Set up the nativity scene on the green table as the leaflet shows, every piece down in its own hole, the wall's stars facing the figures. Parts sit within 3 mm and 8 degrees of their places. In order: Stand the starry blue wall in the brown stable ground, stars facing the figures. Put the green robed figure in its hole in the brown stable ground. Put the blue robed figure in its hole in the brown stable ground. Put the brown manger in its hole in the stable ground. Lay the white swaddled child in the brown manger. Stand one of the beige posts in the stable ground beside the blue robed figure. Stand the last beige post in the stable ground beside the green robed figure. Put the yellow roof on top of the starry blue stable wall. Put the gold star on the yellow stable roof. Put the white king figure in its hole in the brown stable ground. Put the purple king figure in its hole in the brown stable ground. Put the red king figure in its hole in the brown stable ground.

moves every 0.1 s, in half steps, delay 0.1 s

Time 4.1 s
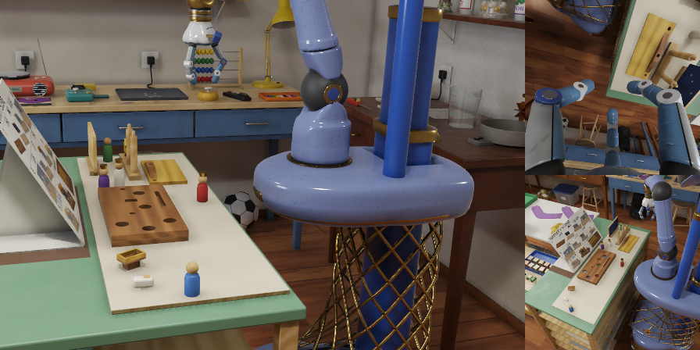C517 R458572689500600500400500508050t500465646i528516646m472516646e513486633

R441516486500574502500t500501500i499499500m501499500e431526471
R441516486500574502500t500502500i499499500m501499500
R439518484500574502500t500510498i492495497m508495497
R439518484500574502500t500501501i502501501m498501501
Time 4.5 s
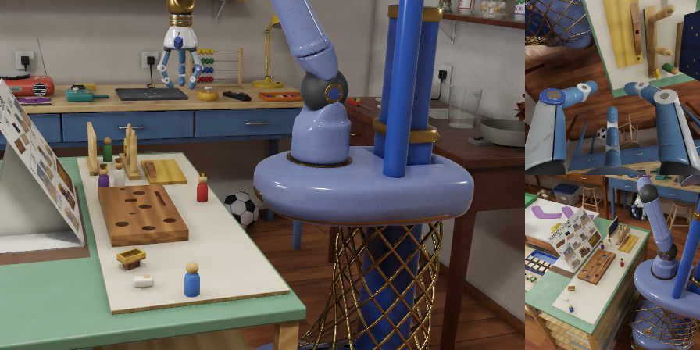C517 R446575686500600500419500558040t500470646i523513645m477513645e499492627

R439518484500574502500t500499501
R441518484500572500500
R441516484500574500500
R441516486500574502500e448546481
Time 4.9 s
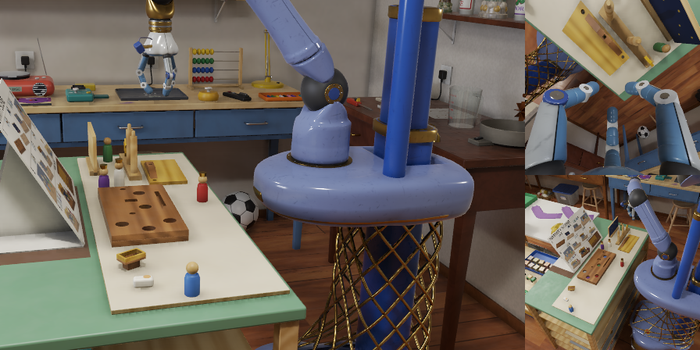C517 R435579683501600500453500588045t500469647i526515647m474515647e489498624

R439516484500574502500e450550481
R437516482500572502500
R439518484500572502500
R439520484500574502500
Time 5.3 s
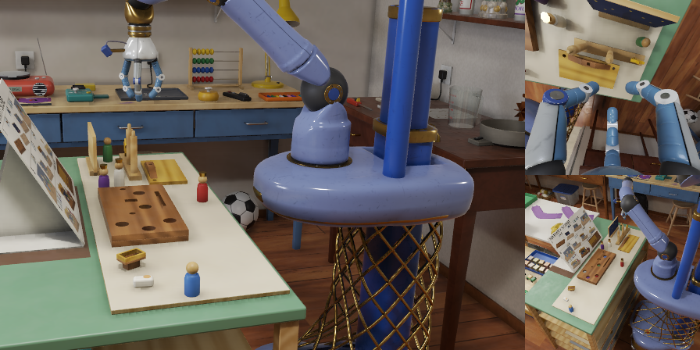C517 R420583679500600500512500599045t500469647i526515647m473515647e476511621

R439522484500574502500
R441520486500574502500
R443522488500572502500
R441524486500572502500e465554509
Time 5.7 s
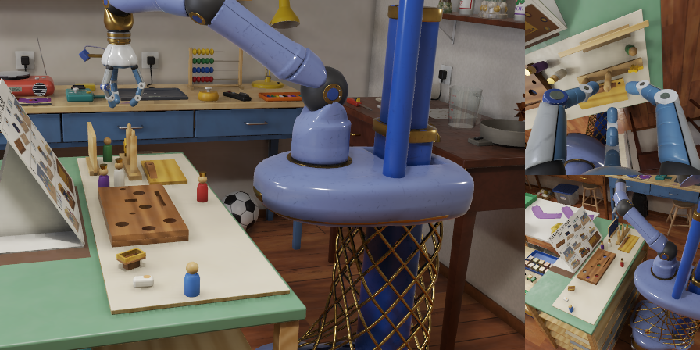C517 R409587676500600500555500583045t500469647i526515647m473515647e470519621

R441528486500574502500
R441530486500572502500
R453530489500558502500
R463530490500546502500
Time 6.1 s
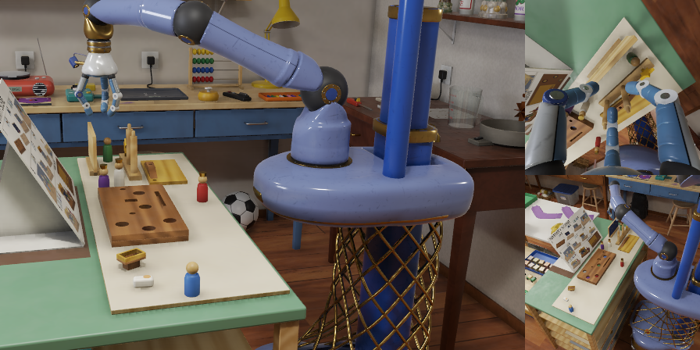C517 R397593673501600500589500546045t500469647i526515647m473515647e463530624

R479526494500526502500
R492520497500512500500
R500512500
hold
